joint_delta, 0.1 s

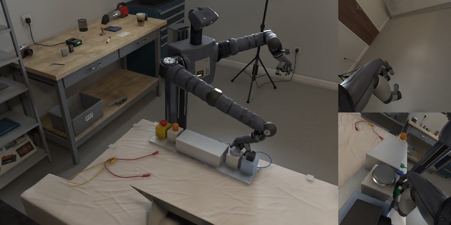R joints 80 -5 -113 14 -78 115 9, 586 -173 32, 2 -21 -98, -97 -23 3, 3, tips 13 34 105, 18 60 108, 7 45 63, -10 43 56, -22 41 51. L joints 112 71 -92 124 76 -112 120, 444 361 268, 9 -16 -98, -32 -94 13, 16, tips 17 -25 107, 17 -69 108, 6 -43 74, -10 -40 66, -21 -39 59. Torso joints 594. Base. Camera 1278 -1198 1081, -65 53 -55, 63 78 0

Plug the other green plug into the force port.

R513528499571494488507497t507516492i504480488m500499501r500500500l500500500 L500497500499500499502501i500499500m500500500r500500500l500500500 B500500500
